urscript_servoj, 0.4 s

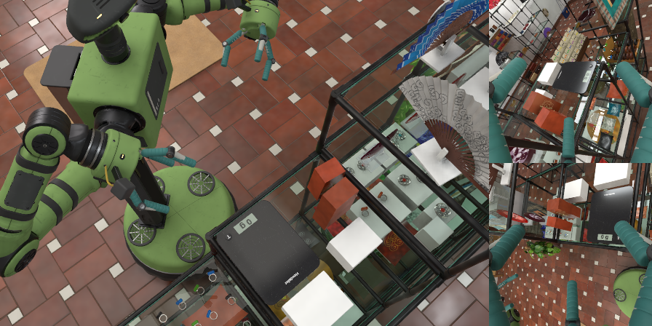R joints 60 116 12 123 -58 91 53, 276 -343 361, 81 -1 -59, -19 -95 -25, 102. L joints 74 30 -34 113 -65 66 -20, 369 -43 300, -13 -96 -26, -98 16 -11, 102. Torso joints 880. Camera 445 -636 1077, -7 42 -90, 99 11 -3
servoj([1.0501, 2.0327, 0.2167, 2.1547, -1.0130, 1.5841, 0.9281]) # right
rq_move(0) # right
servoj([1.2999, 0.5150, -0.6000, 1.9748, -1.1322, 1.1548, -0.3404]) # left
rq_move(0) # left
set_torso([0.880])

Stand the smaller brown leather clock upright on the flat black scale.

servoj([1.0506, 2.0318, 0.2162, 2.1541, -1.0128, 1.5841, 0.9275]) # right
servoj([1.4151, 0.4063, -0.8867, 1.9438, -1.5429, 1.0028, 0.1186]) # left
